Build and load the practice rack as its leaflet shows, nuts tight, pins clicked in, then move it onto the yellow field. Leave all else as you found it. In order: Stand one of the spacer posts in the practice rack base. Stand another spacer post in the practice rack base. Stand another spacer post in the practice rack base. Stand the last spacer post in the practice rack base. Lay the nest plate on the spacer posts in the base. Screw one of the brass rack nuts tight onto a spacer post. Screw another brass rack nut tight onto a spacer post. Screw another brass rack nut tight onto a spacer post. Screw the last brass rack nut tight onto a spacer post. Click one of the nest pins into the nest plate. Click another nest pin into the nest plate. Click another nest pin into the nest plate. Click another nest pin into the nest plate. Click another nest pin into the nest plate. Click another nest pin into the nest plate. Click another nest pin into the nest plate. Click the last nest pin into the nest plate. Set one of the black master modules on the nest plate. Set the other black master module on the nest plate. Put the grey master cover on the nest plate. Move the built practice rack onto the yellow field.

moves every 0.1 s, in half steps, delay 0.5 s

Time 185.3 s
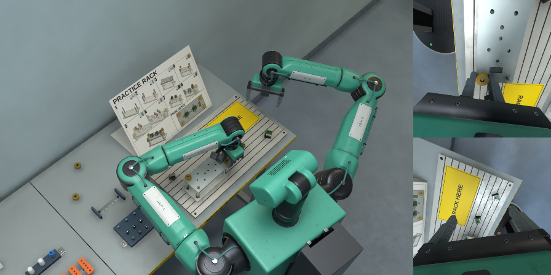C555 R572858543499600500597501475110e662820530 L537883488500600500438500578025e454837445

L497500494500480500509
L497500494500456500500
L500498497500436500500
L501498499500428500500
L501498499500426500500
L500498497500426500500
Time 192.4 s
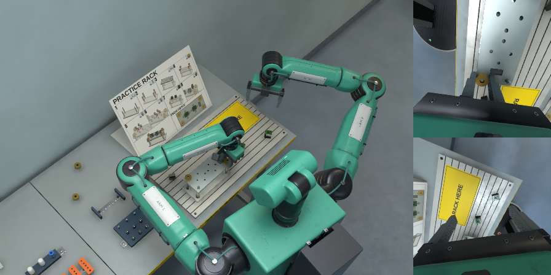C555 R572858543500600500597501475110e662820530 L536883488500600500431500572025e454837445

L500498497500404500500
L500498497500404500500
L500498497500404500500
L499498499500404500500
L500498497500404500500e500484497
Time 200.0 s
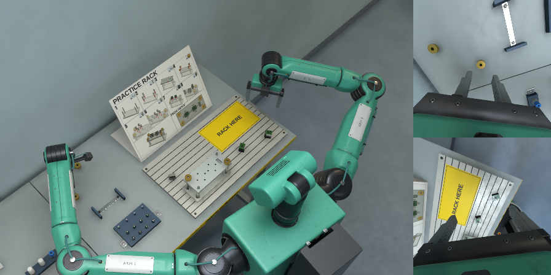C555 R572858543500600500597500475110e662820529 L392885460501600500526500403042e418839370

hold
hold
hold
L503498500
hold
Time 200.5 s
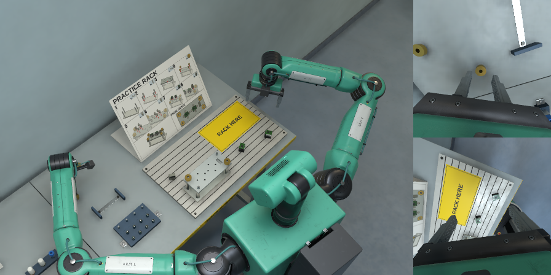C555 R572858543500600500597500475110e662820529 L392896459500600500526500404042e418843369

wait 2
L503514503
L503530506
L502538504
L501534499
L501520499
L501504499
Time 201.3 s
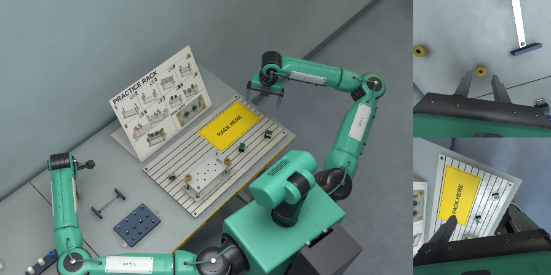C555 R572858543500600500597500475110e662820529 L393896459500600500526500404042e418843369

hold
hold
L501498499500500500460
L501498499500500500460
L501498499500500500466
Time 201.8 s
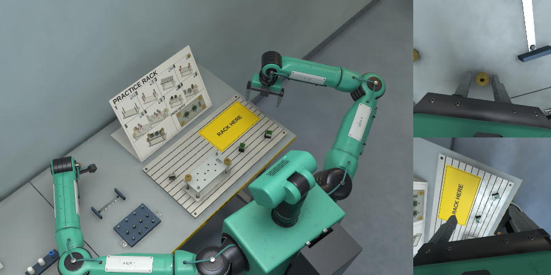C555 R572858543500600500597500475110e662820529 L393905460500600500526500404042e418846370

hold
L501494499
L501476499
L501452499
Re496500502 L501424499e500470506
L501402499e500464508
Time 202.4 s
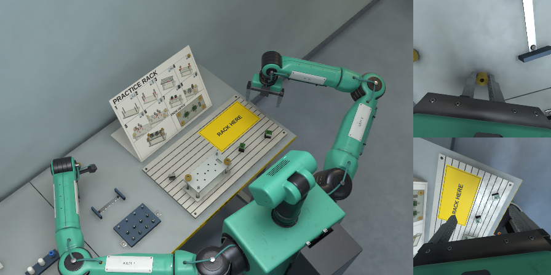C555 R572858543500600500597500475110e662820529 L393905461500600500526500404025e418846370

L503394500e502464510
L510396501500496500500e502464515
L535412500500488500500e502468510
L566432498500478500500
L589462497500470500500
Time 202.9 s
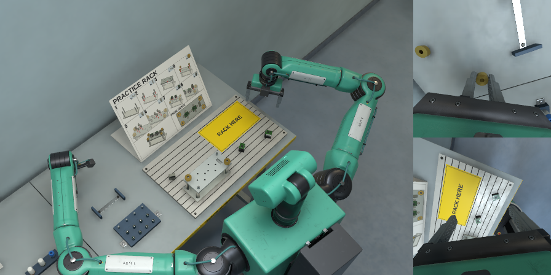C555 R572858543500600500597500475110e662820529 L393893460500600500526500404025e418843370

L600486497499466499500
L605498498499464499500
L606500499500464500500
L606500499501464499500
L606500499500464497500e501492514
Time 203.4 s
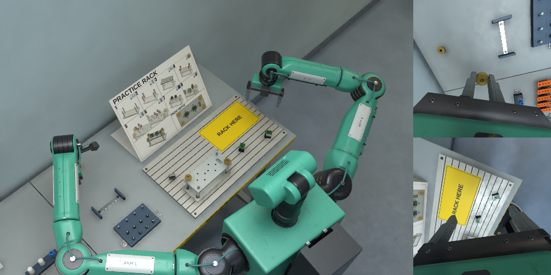C555 R572858543500600500597500475110e662820529 L403870460499600501538501407025e418834370

L607500498500464497500e502488524
L607498498500462500500e503486527
L609498499500462500500
L606498499500464497500
L606500499500464497500
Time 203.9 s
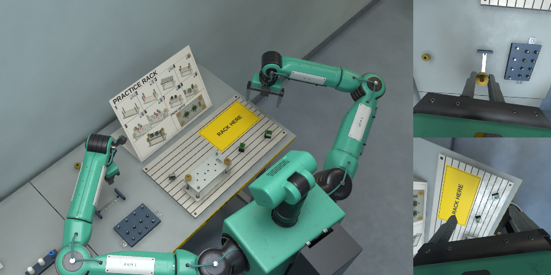C555 R572858543500600500597500475110e662820529 L431869460499600500566501425025e418833369

L606500499500464500500
L607498498500464500500
L606498499500464500500e514474562
L606498499501464499500
L606498499501464499500
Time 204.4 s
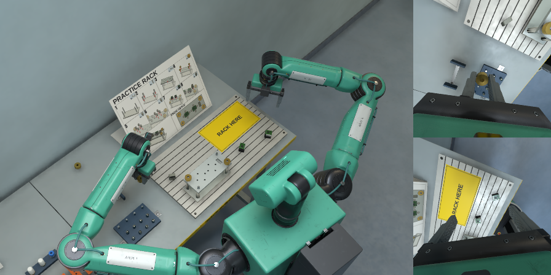C555 R572858543500600500597500475110e662820529 L460869460500600500588500453025e419830376

L606498497499464499500
L600500497499466499500
L575506498501474499500
L548512498501482499500
L522508496
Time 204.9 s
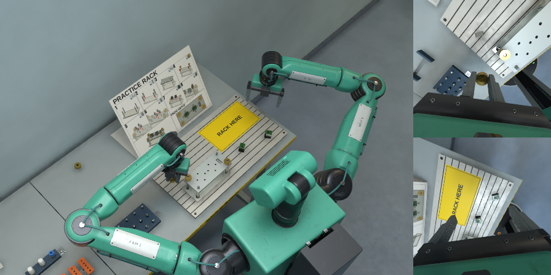C555 R572858543500600500597500475110e662820529 L488869460499600501599501485025e423824392

hold
hold
hold
hold
hold
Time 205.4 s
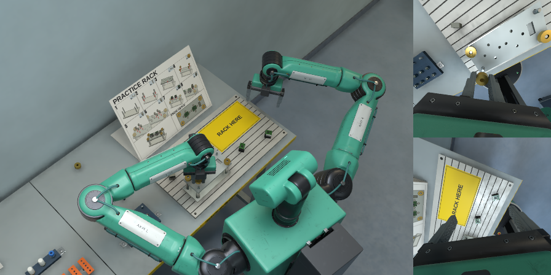C555 R572858543500600500597501475110e662820529 L509871460500600500600500509025e430818409

L497500497
hold
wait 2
L500512497
L500526497
L500532497e499514504
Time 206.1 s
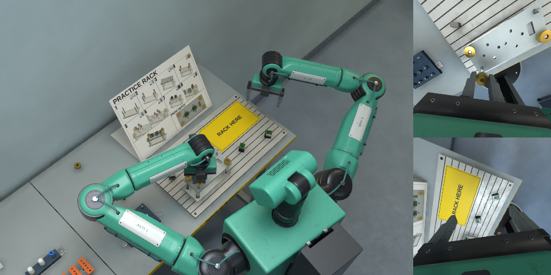C555 R572858543500600500597501475110e662820529 L509872460500600500600500509025e430819410

L500530497e500508503
L500524497e499510501
L501516496e497514503
L500514497
L500512497
L500508497
